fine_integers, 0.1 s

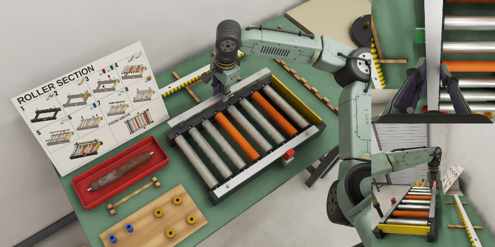R 730 35 984, 0 0 -100, -100 0 0, 24. Base. Camera 236 486 1815, 46 -29 -84, -55 -84 -2
72982,3497,98445,22239,-22141,55,2448,0,0,0

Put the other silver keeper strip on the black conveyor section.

72982,3498,98044,22247,-22139,56,1169,-3,-8,-1
